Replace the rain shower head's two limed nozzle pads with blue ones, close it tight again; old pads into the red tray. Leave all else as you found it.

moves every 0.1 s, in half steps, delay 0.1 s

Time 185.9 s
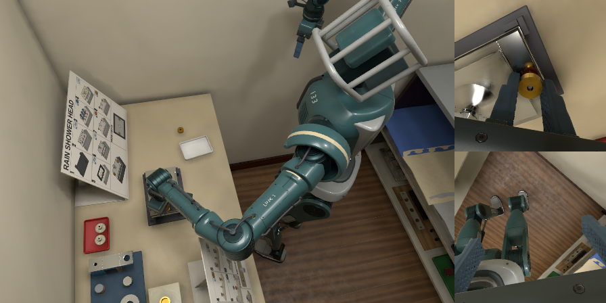C558 R581712502501600500546499589110e652636511 L462780365500600500453500412025e516705317

hold
hold
L500500500500474500514
L500500500500444500508e498496502
L500500500500416500500
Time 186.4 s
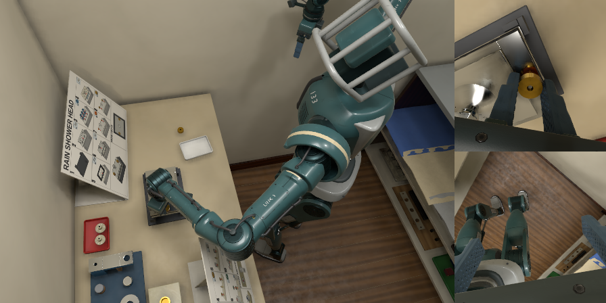C558 R581712502501600500546499589110e652636511 L462780365500600500462500407030e516705317

L500500500500400500500
L500500500500392500500
L500500500500388498500
L500500500500388498500
L500500500500390500500e498498502
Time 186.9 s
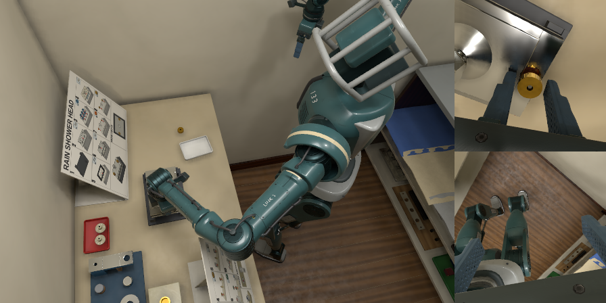C558 R581712502501600500546499589110e652635511 L462780365500600500552500414033e516705317

L500500500500390500500
L500500500502390500500
L500502500502388498500
L500500500500388498500
L500500500500390498500e498498502
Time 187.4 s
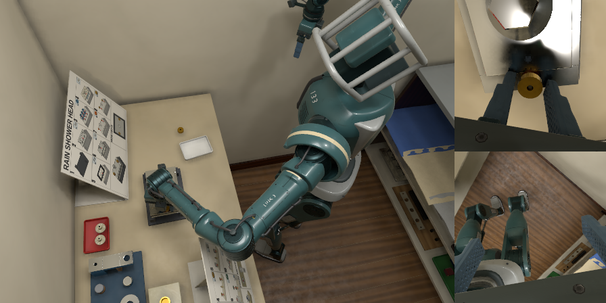C558 R581712502501600500546499589110e652635511 L462780365500600500600500498033e516705317

L500500500500390500500
L500500500500390500500
L500500500500390500500
L500500500502390500500
L500500500502390500500
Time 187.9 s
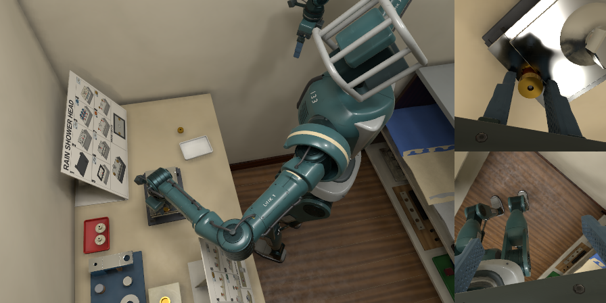C558 R581712502501600500546499589110e652636511 L462780365500600500556501583033e516706317

L500500500502388498500e498498502
L500500500500388498500
L500500500500390498500
L500500500500390500500
L500500500502390500500
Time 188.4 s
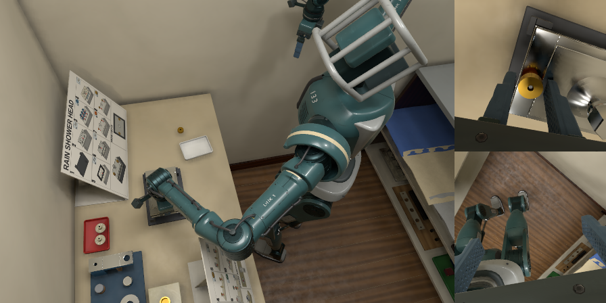C558 R581712502500600500546499589110e652635511 L462780365500600500470500595033e516706317

L500500500502390500500
L500500500500388498500e498496502
L500500500500388498500
L500500502500390500500
L500500500500392500500
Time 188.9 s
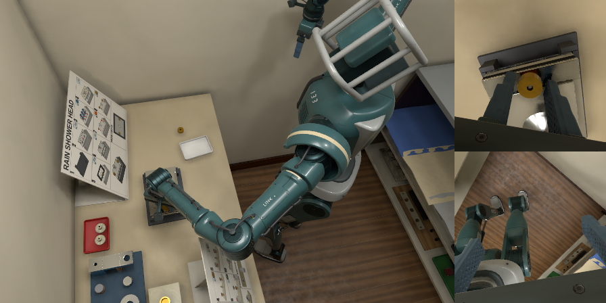C558 R581712502500600500546499589110e652635511 L462780365500600500403500525033e516706317

L500500500502408500500
L500500500502432500467
L500500500500484500500
L500500500500536500500
L500500500500576500500
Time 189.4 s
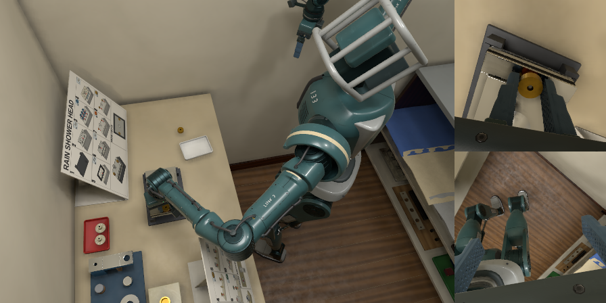C558 R581712502501600500546499589110e652635511 L462780365500600500406500465025e516706317

L500500500500596500500e498492500
L500500500498604502500
L500500500498606502500
L500500500500606502500
L500500500500606502500
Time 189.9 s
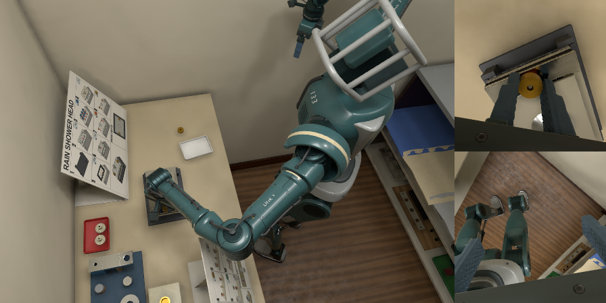C558 R581712502501600500546499589110e652636511 L462780365500600500413500550025e516705317

L500500500500606502500
L500500500500606502500
L500500500500604502500
L500500500500604502500
L500500500500606500500e500496500
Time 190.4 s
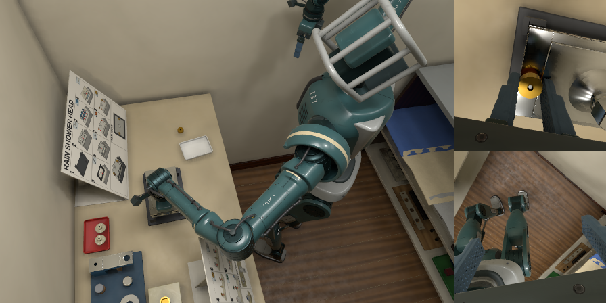C558 R581712502501600500546499589110e652636511 L462780365500600500490500600025e516706317

L500500500500606500500
L500500500500606502500
L500500500500606502500
L500500500500606502500
L500500500498604502500
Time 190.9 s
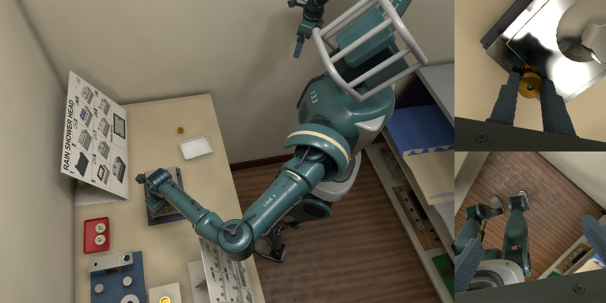C558 R581712502501600500546499589110e652635511 L462780365500600500576500565025e516706317

L500500500498606502500e498496502
L500500500498604502500
L500500500500590502500
L500500500500570502500
L500500500500540502500
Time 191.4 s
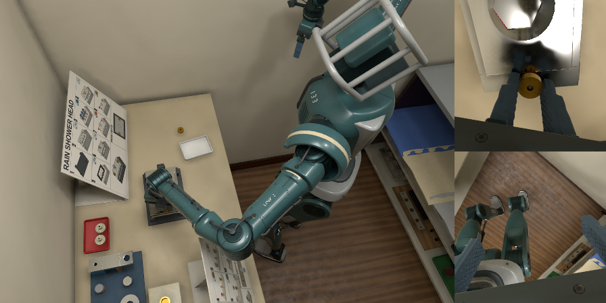C558 R581712502501600500546499589110e652635511 L462780365500600500599500484025e516705317

hold
hold
L500500500500502500514
hold
hold
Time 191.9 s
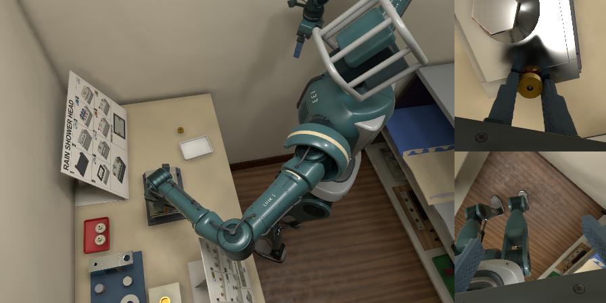C558 R581712502501600500546499589110e652635511 L462780365500600500596500472031e516705317

hold
hold
hold
L500484500
L500464502500496500500
L502444514500480500505
